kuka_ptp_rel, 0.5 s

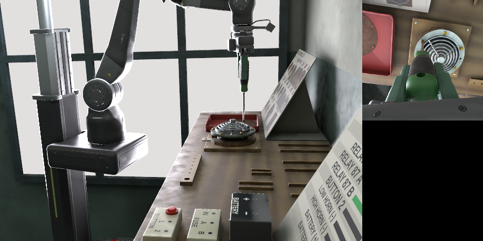R joints -8 29 69 0 81 -18, 583 7 216, 0 -1 -100, 44 -90 1, 31. Torso joints 424. Base. Camera 893 -1253 378, -38 90 -23, 93 38 -4

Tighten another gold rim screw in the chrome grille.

PTP_REL {A1 0.14, A2 -0.36, A3 -0.52, A4 0.23, A5 0.84, A6 -2.54}
GRIP(21.5)
